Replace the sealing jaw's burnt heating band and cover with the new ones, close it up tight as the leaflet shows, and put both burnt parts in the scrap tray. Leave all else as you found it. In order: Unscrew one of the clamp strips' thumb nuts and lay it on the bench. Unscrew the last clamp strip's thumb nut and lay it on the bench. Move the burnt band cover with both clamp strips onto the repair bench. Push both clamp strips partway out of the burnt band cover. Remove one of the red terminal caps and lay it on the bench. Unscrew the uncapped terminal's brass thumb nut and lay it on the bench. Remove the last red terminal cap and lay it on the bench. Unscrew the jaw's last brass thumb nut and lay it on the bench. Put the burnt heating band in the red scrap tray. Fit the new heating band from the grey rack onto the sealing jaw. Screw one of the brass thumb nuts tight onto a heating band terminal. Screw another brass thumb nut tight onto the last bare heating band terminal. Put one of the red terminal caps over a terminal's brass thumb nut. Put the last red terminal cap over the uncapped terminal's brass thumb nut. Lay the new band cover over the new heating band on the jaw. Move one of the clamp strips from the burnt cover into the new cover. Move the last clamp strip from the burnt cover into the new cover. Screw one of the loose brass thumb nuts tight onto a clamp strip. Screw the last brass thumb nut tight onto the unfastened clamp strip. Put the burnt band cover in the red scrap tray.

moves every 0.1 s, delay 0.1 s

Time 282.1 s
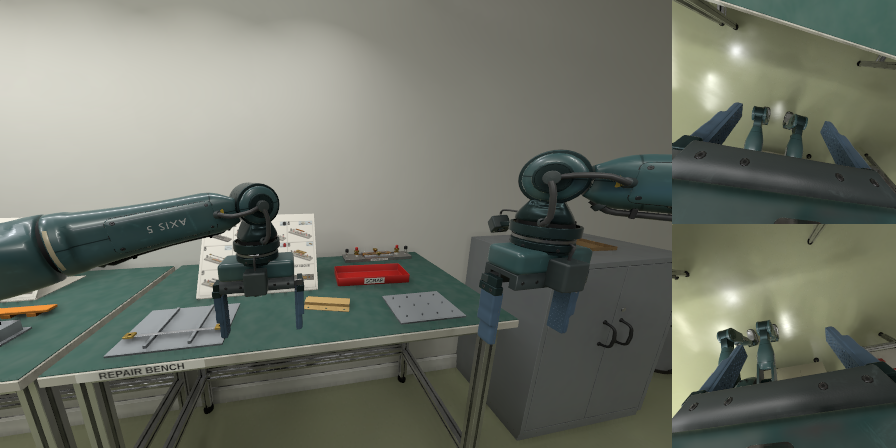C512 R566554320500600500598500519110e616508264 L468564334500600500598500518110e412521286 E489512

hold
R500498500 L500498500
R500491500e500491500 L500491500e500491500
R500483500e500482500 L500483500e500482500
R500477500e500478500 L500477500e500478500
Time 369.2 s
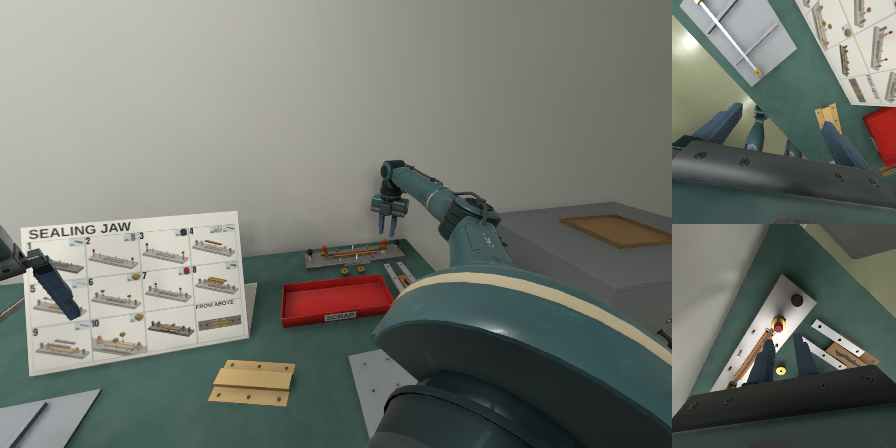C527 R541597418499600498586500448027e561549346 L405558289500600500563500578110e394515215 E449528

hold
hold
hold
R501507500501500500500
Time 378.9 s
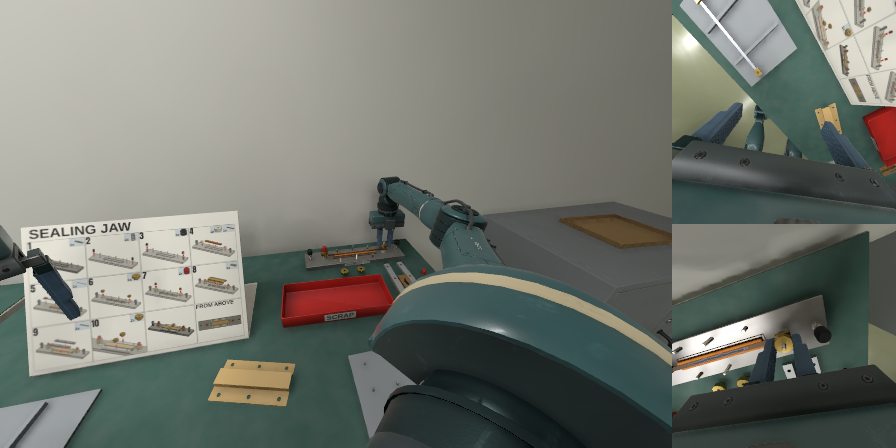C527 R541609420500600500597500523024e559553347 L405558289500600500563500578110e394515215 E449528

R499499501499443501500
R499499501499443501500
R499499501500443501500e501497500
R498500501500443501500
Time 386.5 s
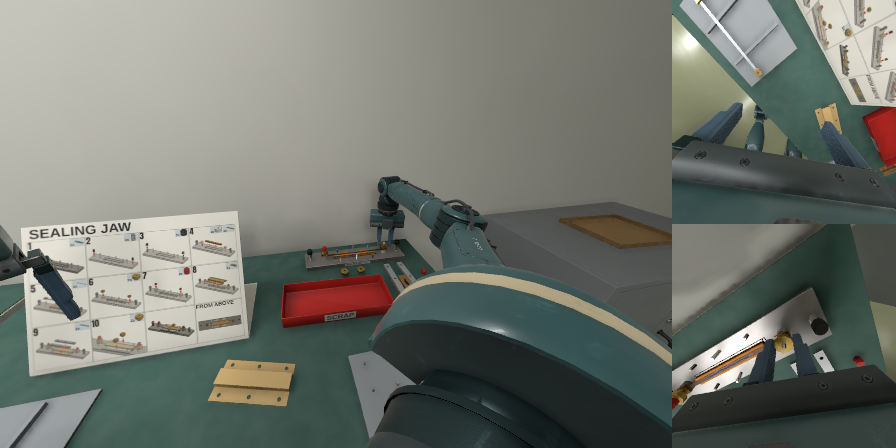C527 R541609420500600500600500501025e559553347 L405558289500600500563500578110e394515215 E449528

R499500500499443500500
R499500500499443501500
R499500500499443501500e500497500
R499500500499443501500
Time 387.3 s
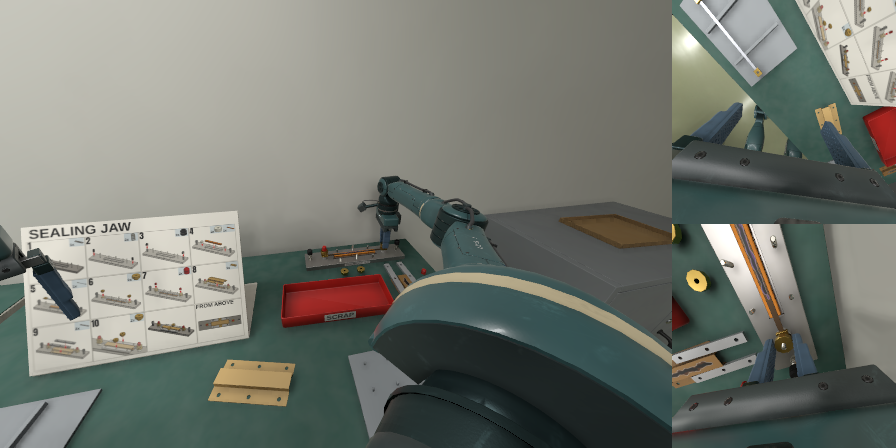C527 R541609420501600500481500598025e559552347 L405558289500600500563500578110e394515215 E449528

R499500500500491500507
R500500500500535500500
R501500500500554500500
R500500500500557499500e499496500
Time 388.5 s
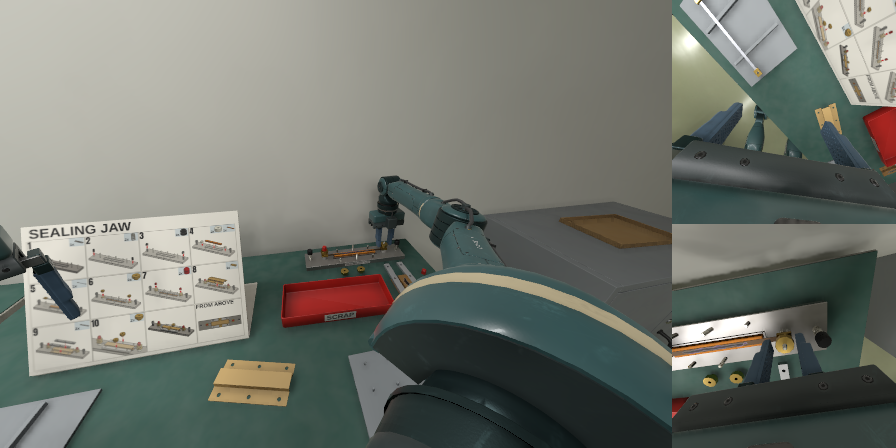C527 R541609420500600500599500516032e559552347 L405558289500600500563500578110e394515215 E449528

R500500500500558500500
R500500500501558500500
R499500500501557500500
R500500500501556500500e501498501
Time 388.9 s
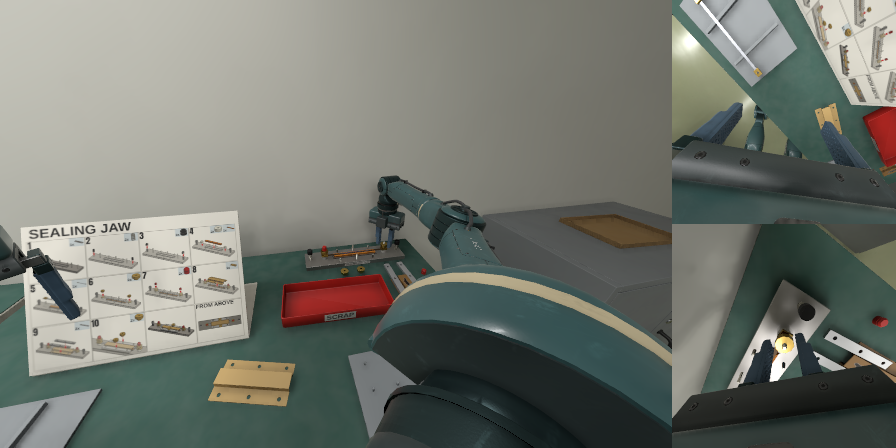C527 R541609420500600500575500433032e558553347 L405558289500600500563500578110e394515215 E449528

R500500500501557500500
R500500500500549500487
R500500500500508500500
R500500500500465500500
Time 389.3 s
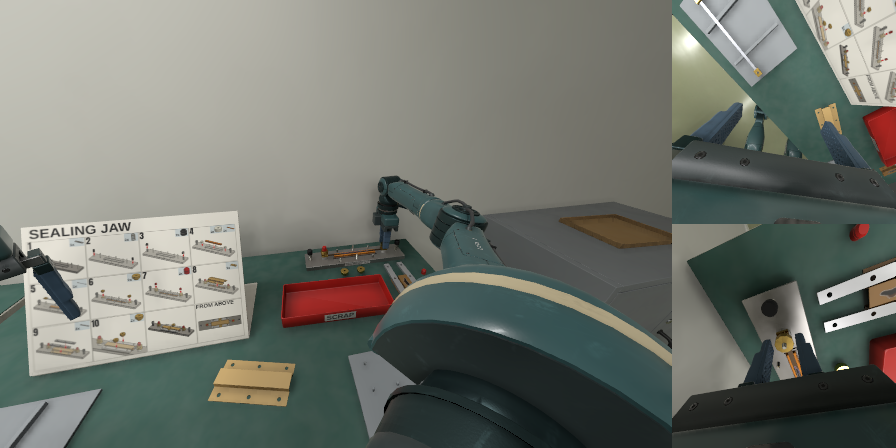C527 R541609420500600500502500400028e558553347 L405558289500600500563500578110e394515215 E449528

R501500500500447500500
R501500501499443500500
R501500501499441500495
R501500501500441500500
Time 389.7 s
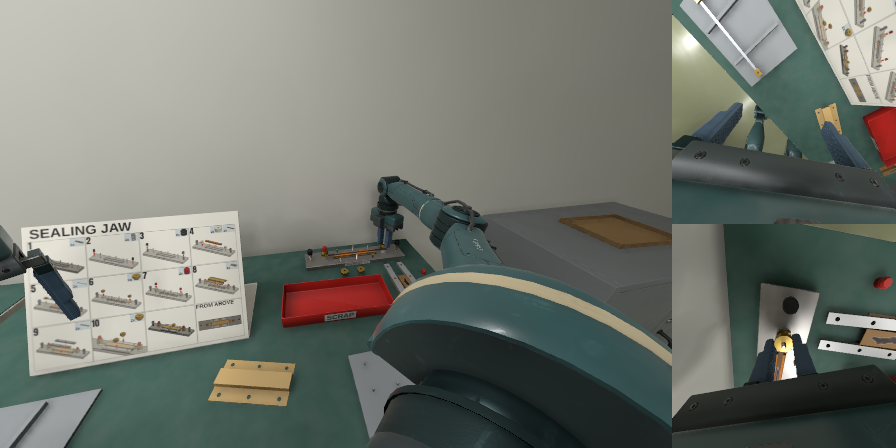C527 R541609420500600500564500423024e558553347 L405558289500600500563500578110e394515215 E449528

R500500501500442501500e501496501
R500500501500443501500
R500500502500442500500
R500500502500441500500
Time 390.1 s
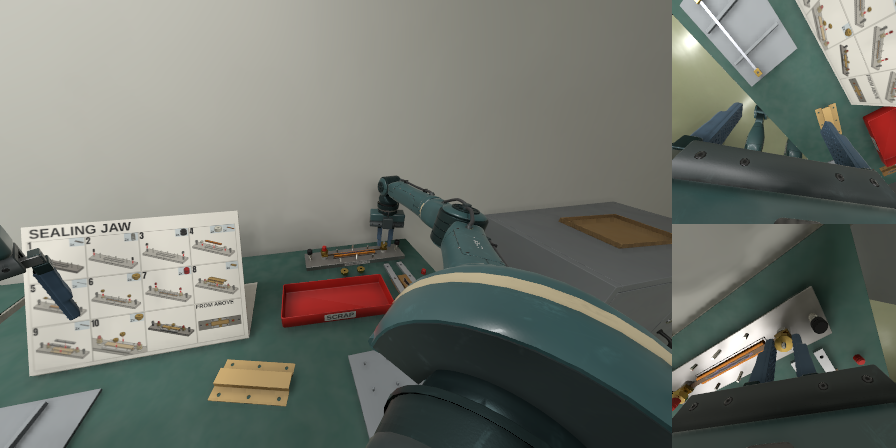C527 R541608420500600500600500500023e559552347 L405558289500600500563500578110e394515215 E449528

R499500502500442501500
R499500501499442501500
R499500501499442501500
R499500501500442501500
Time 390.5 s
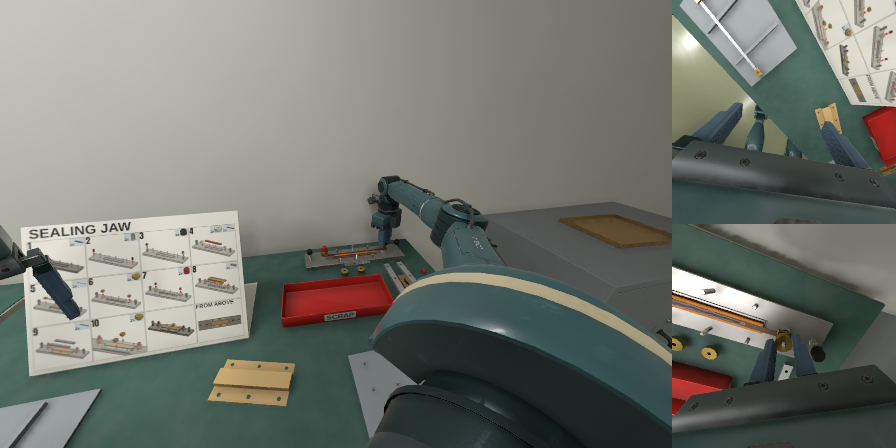C527 R541608420500600500564500577024e559552347 L405558289500600500563500578110e394515215 E449528

R498500501500442501500
R498500501499442501500
R498500500499442501500
R498500500499446501500e500495500
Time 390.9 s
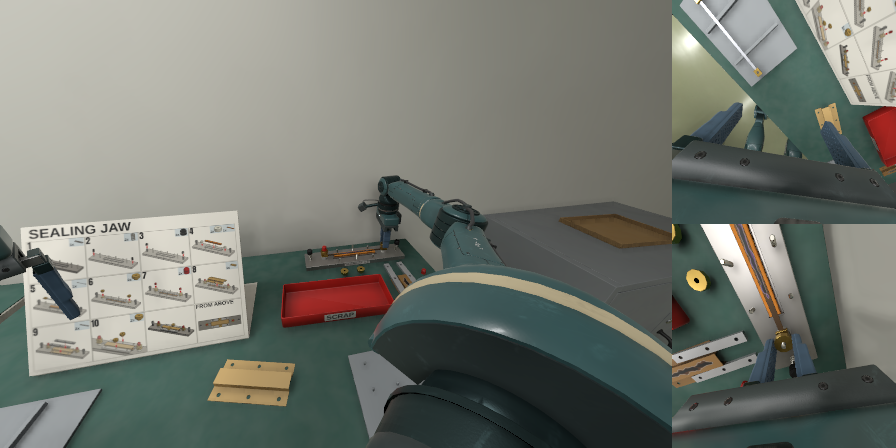C527 R541608420500600500481500598024e558553347 L405558289500600500563500578110e394515215 E449528

R498500500500467500500
R499500500500489500500
hold
hold
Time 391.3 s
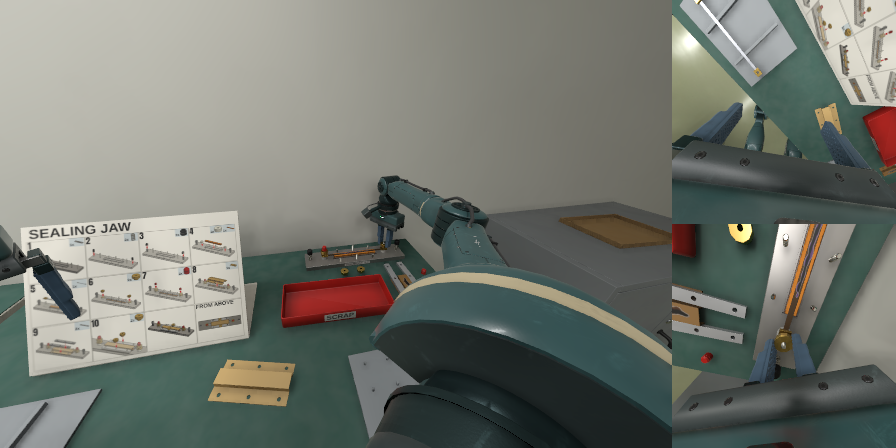C527 R541609420500600500435500576023e559551347 L405558289500600500563500578110e394515215 E449528

R499500499500524500510
R498500499500548500509
R500500500500556500500
R501500500500557500500
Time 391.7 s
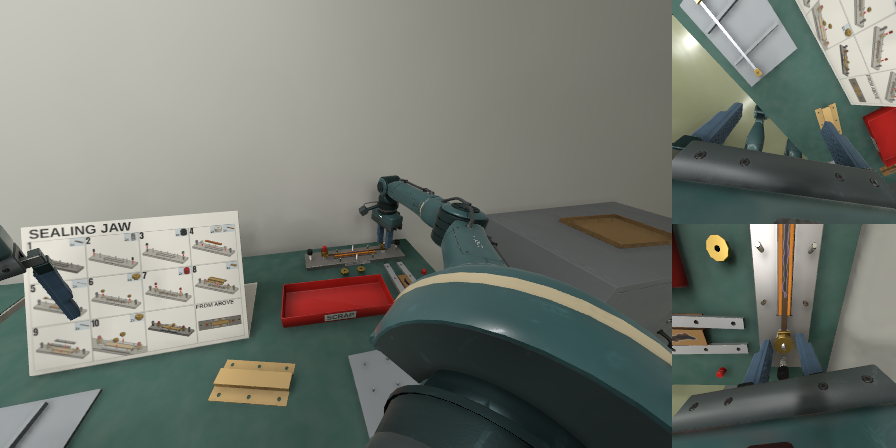C527 R541608420500600500466500594032e559552347 L405558289500600500563500578110e394515215 E449528

R501500500501557500500
R500501500501557499500
R500500500500558500500
R500500500500557500500
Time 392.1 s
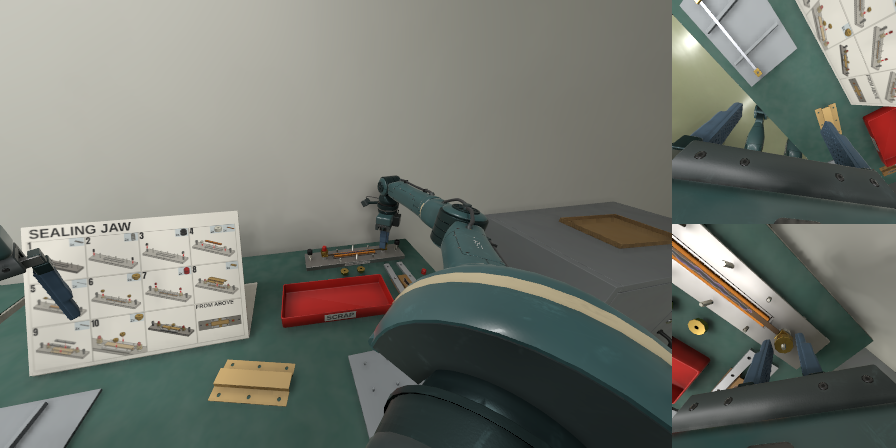C527 R541609420500600500551500586032e559552347 L405558289500600500563500578110e394515215 E449528

R501500500501557499500
R500501500501557500500
R500500500501557500500
R500500500500557500500e499497501
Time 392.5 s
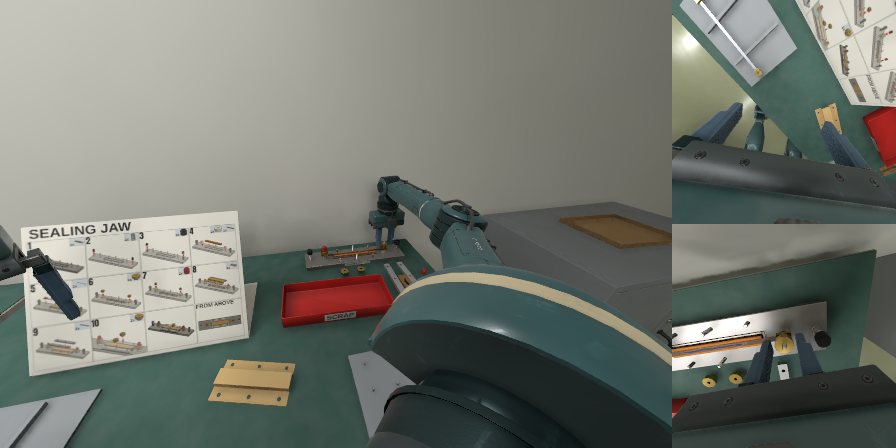C527 R541609420500600500599500516032e559553347 L405558289500600500563500578110e394515215 E449528

R500500500500557500500
R500499500501557500500
R500500500501557500500
R500500500500557500500
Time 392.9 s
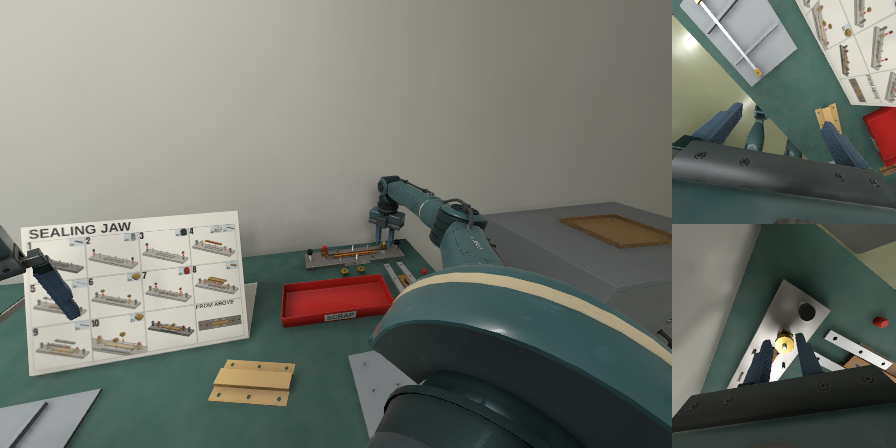C527 R541609420500600500575500434032e559552347 L405558289500600500563500578110e394515215 E449528

R500500500500557500500
R500500500501549499486
R500500500500509500500
R500500500500465500500
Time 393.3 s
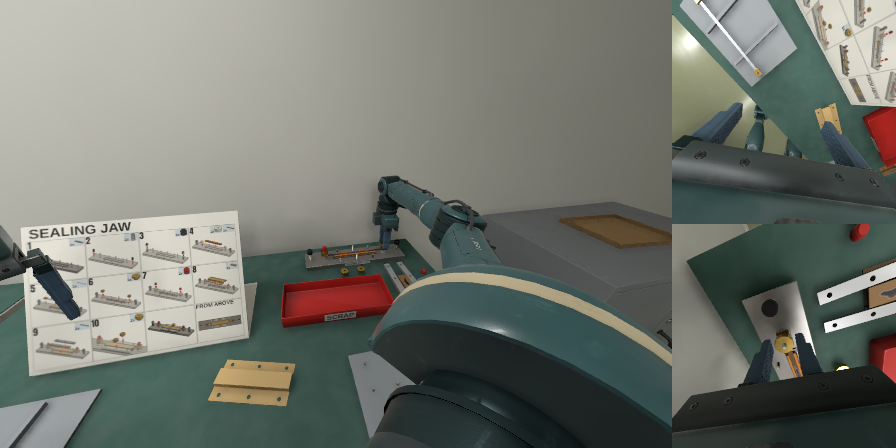C527 R541609420500600500502500400028e559553347 L405558289500600500563500578110e394515215 E449528

R500500500500446500500
R500500500499443500500
R500500501499443500500e498497501
R500500501499443501500
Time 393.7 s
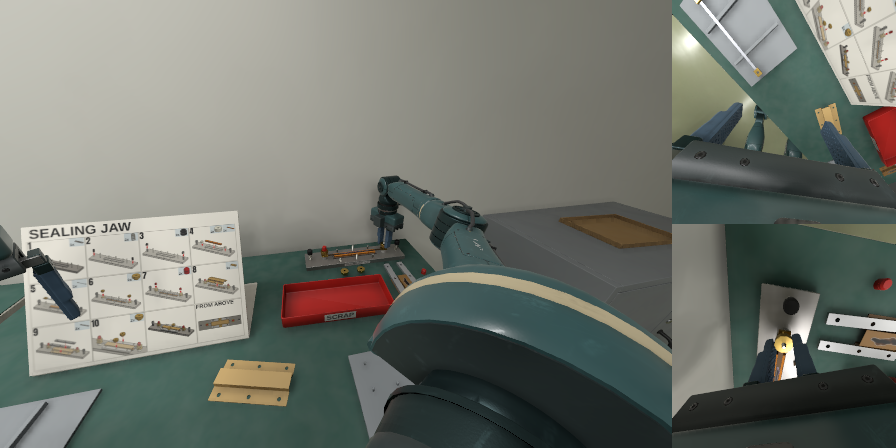C527 R541609420500600500564500423024e559553347 L405558289500600500563500578110e394515215 E449528

R500500500499443501500
R500500500500442500500
R500500500500442501500
R500500500499443501500
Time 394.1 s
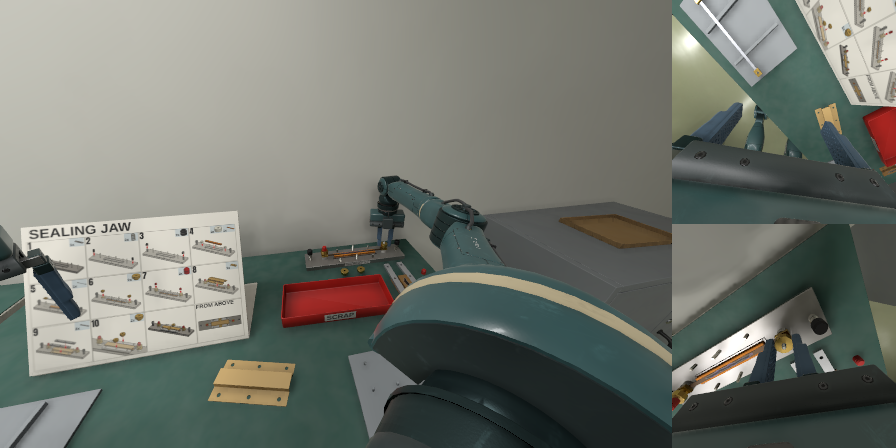C527 R541609420500600500600500501024e559553347 L405558289500600500563500578110e394515215 E449528

R499500500499443500500
R499500500499443500500
R499500500499443501500
R500500500499443501500
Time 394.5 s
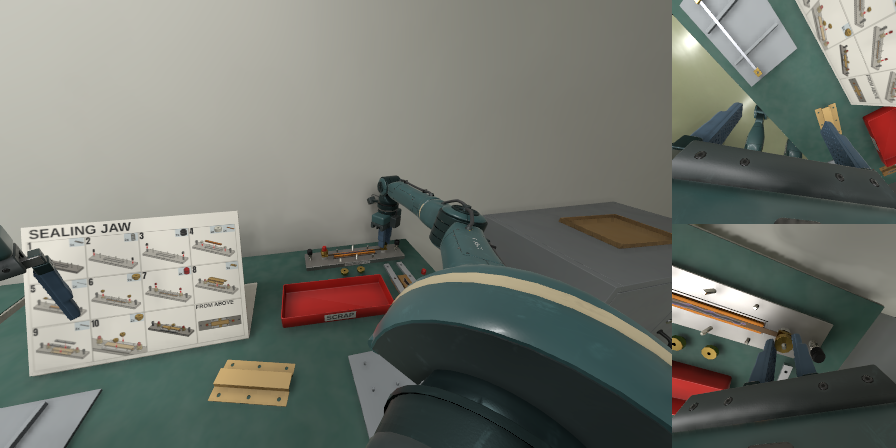C527 R541609420500600500563500578024e559553347 L405558289500600500563500578110e394515215 E449528

R500500500499443501500e501496499
R500500500499443500500
R499500500499443500500
R499500500499451500510
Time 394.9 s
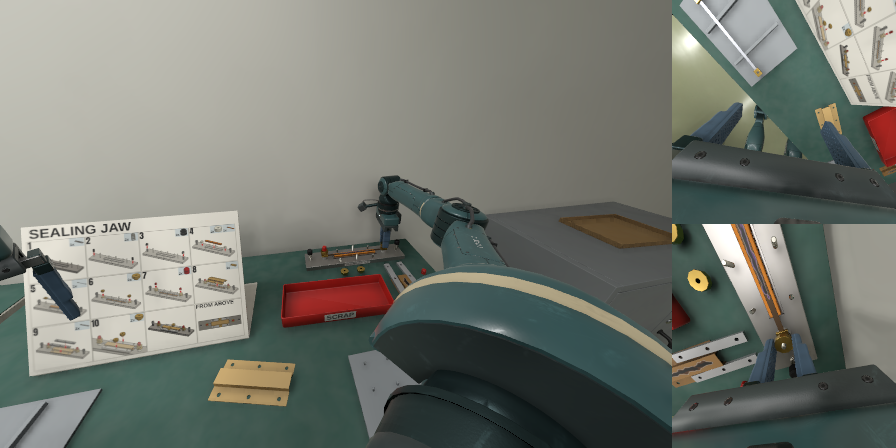C527 R541608420500600500481500598024e559552347 L405558289500600500563500578110e394515215 E449528

R499500500500492500509
R500500500500535500500
R501500500500553500500
R500500500500557500500
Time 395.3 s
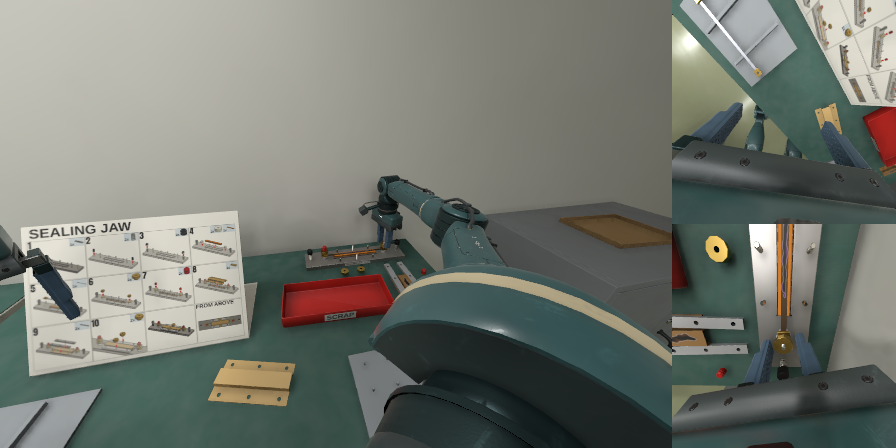C527 R541608420500600500467500594033e559552347 L405558289500600500563500578110e394515215 E449528

R500500500500557499500
R500500500501557499500
R500501500501557500500e502497500
R501500500501557500500
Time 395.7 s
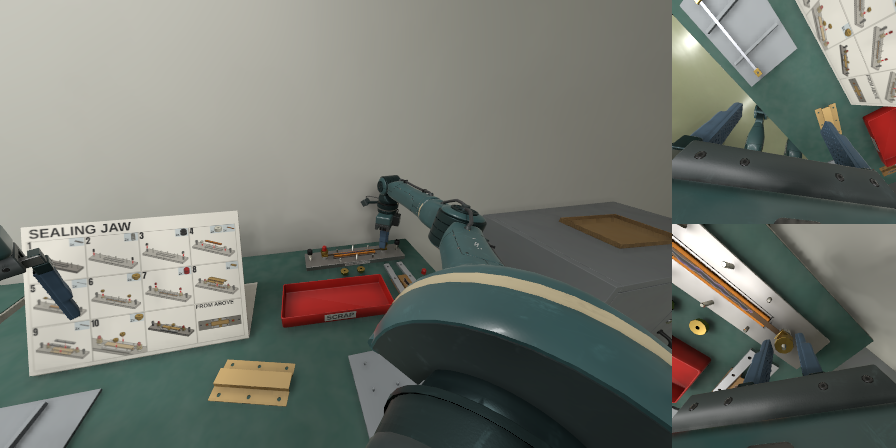C527 R541608420500600500551500586033e559553347 L405558289500600500563500578110e394515215 E449528

R501499500500557500500
R500500499500557500500
R499500500500557500500
R500500500500557499500
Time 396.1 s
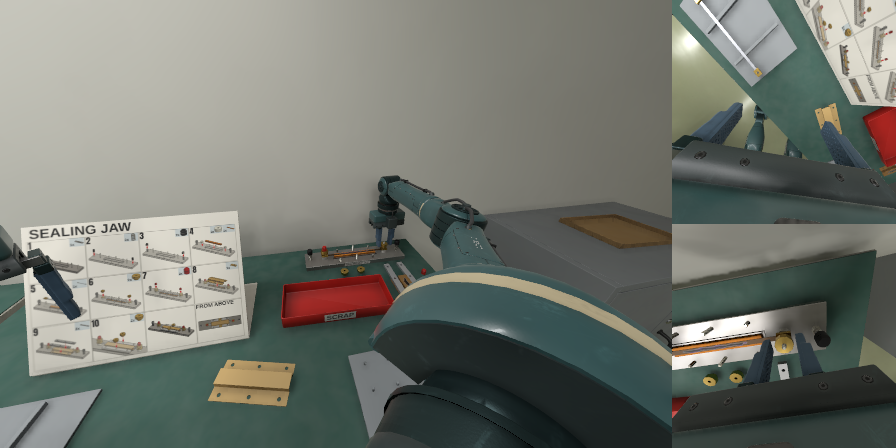C527 R541608420500600500599500516033e559552347 L405558289500600500563500578110e394515215 E449528

R500500500501557499500
R500501500501557500500
R500500500501557500500
R500500500500557500500
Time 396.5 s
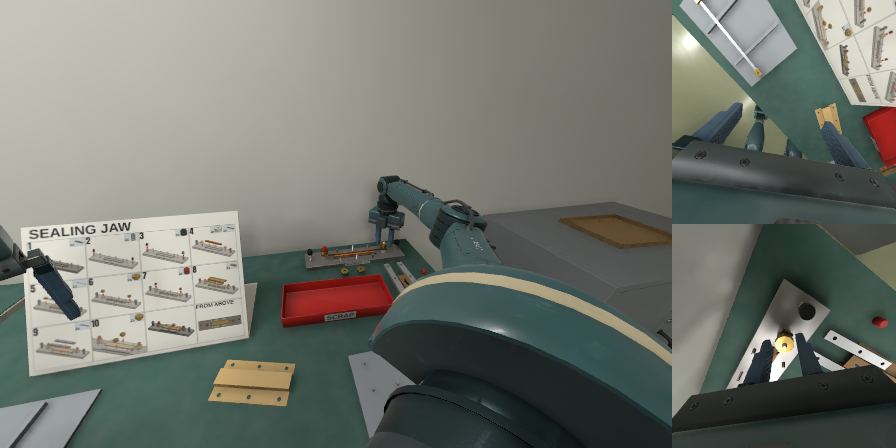C527 R541609420500600500575500434033e559553347 L405558289500600500563500578110e394515215 E449528

R500500500501557500500e502497500
R500500500501549500486
R500499500500508500500
R500500500499465500500
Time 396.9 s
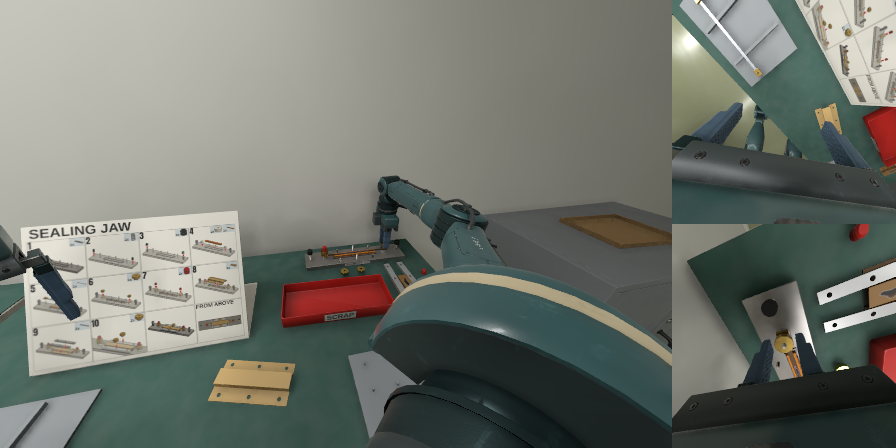C527 R541608420500600500502500400030e559552347 L405558289500600500563500578110e394515215 E449528

R500500500500447500500
R500500500500443500500
R500500500499443500500
R500500501499443500500
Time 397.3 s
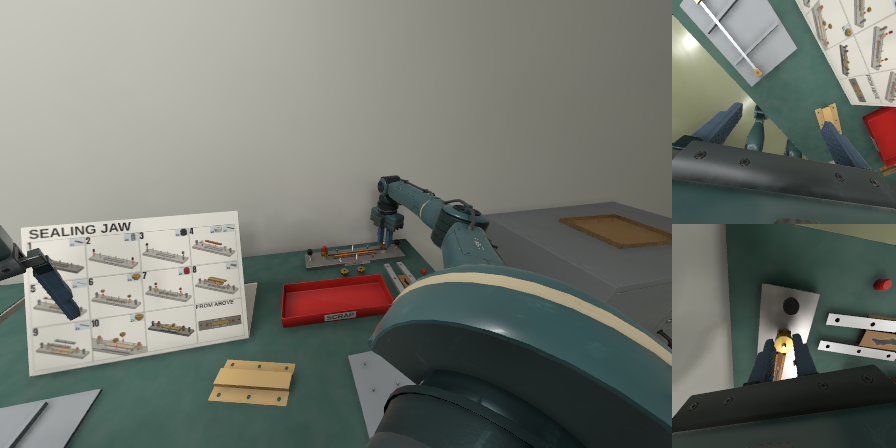C527 R541608420500600500565500424025e559553347 L405558289500600500563500578110e394515215 E449528

R500500501499443500500
R500500501499443500500
R500500501500443500500
R500500501500442501500e501496501
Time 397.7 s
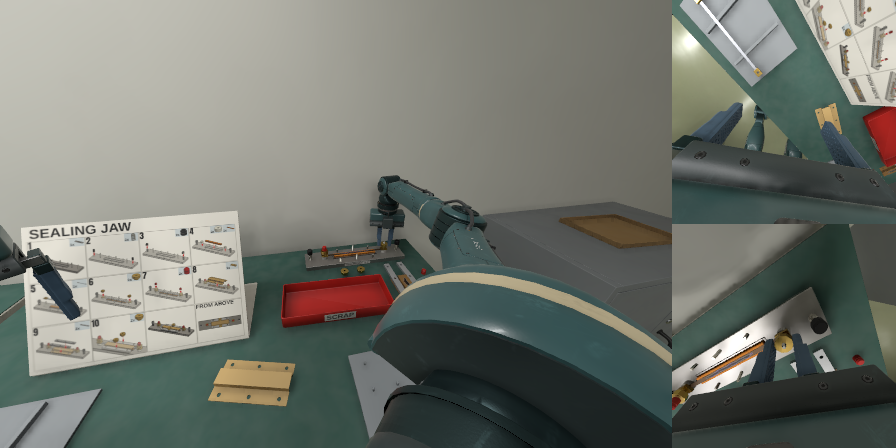C527 R541608420500600500600500500025e558553347 L405558289500600500563500578110e394515215 E449528

R499500501499443501500
R499500501500443500500
R499500501500443501500
R499500501499443501500
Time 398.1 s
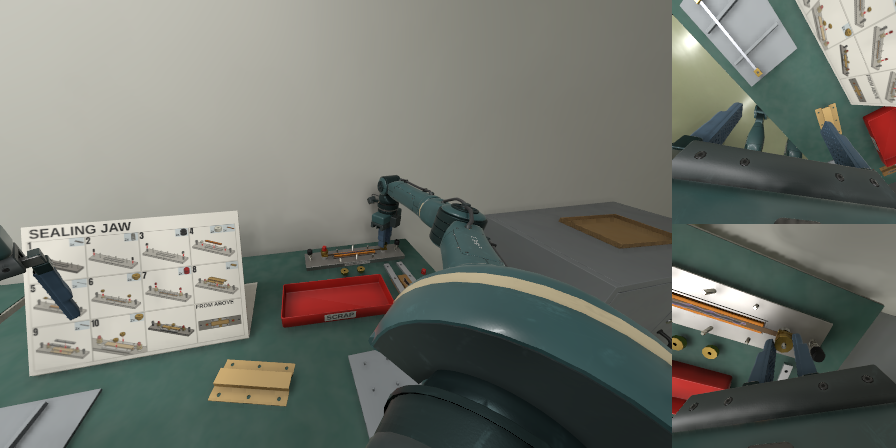C527 R541608420501600500563500577025e559552347 L405558289500600500563500578110e394515215 E449528

R499500500500442500500
R499500500500443500500
R499500500499443501500
R499500500499447501500
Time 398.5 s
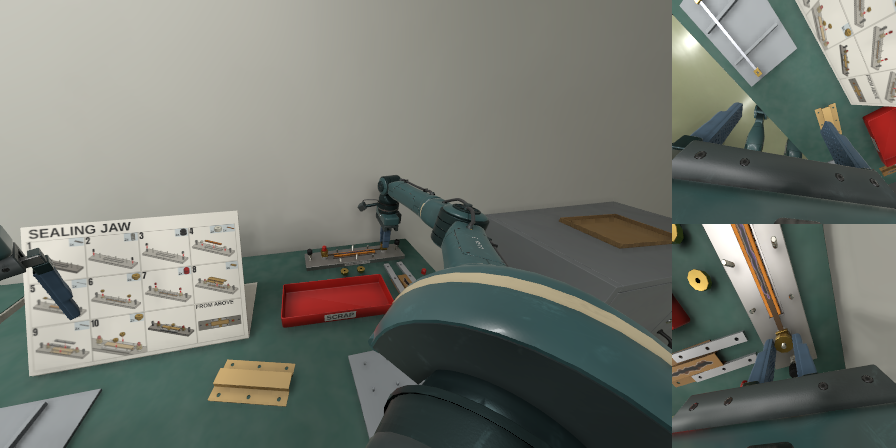C527 R541608420500600500481500598025e559552347 L405558289500600500563500578110e394515215 E449528

R499500500499467500500
R499500500500488500500
hold
hold
